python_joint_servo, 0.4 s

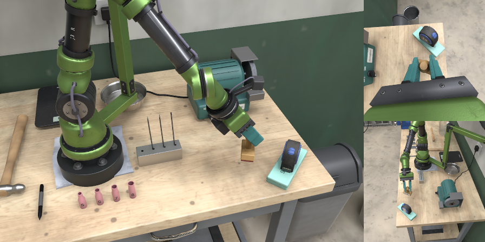R joints -39 9 -23 131 67 24 73, 375 182 128, 43 43 -79, 77 -63 7, 27. Camera 558 -447 700, -40 66 -64, 86 51 -1
arm.servo_j([-0.688, 0.158, -0.409, 2.287, 1.176, 0.427, 1.268])
arm.gripper.move(0.027)

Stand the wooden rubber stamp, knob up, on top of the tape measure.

arm.servo_j([-0.900, 0.229, -0.533, 2.077, 0.756, 0.372, 1.927])
arm.gripper.move(0.000)
